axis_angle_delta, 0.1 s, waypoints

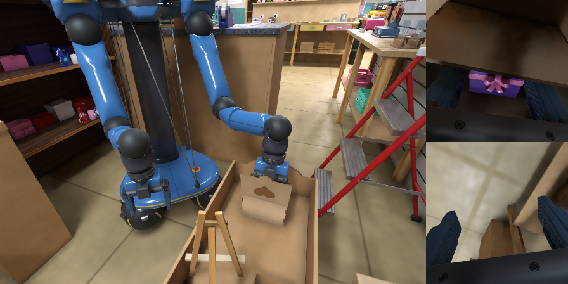R 553 -125 561, 0 0 -100, 17 98 0, 94. L 650 220 550, 19 -18 -96, 68 73 0, 72. Camera 1034 -100 1046, -80 30 -52, 37 93 -3

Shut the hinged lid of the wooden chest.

right position: 0.0 0.0 0.0; rotation: -0.13 -0.11 0.98 0.6
left position: 0.0 0.0 3.4; rotation: -0.84 -0.31 0.45 0.3; gripper: 7.5
